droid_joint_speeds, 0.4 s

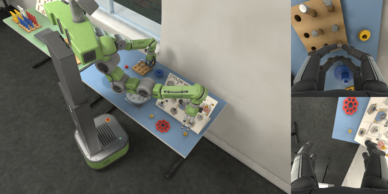R joints 57 27 64 26 113 156 26, 371 -648 345, 0 0 -100, 87 49 0, 126, tips 18 -74 147, 18 74 147, -18 74 147, -18 -74 147. L joints -9 47 0 31 152 93 -19, 639 106 58, 0 0 -100, 100 0 0, 11, tips 18 14 146, 18 -13 147, -18 -6 147, -18 7 147. Torso joints 754. Base. Camera -302 -1072 1462, 38 50 -78, 82 -57 4

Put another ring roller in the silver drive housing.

[0.00, 0.00, 0.00, 0.00, 0.00, 0.00, 0.00, 0.00, 0.000, 0.000, 0.000, 0.000, 0.000, 0.000, 0.000, 0.000, 0.000, 0.000, 0.000, 0.000, 0.00, -0.05, 0.05, 0.06, -0.03, 0.07, -0.03, 1.00, 0.001, -0.052, -0.031, 0.000, 0.070, -0.049, 0.000, 0.070, -0.054, 0.000, -0.070, -0.052, 0.000, 0.000, 0.000, 0.000]
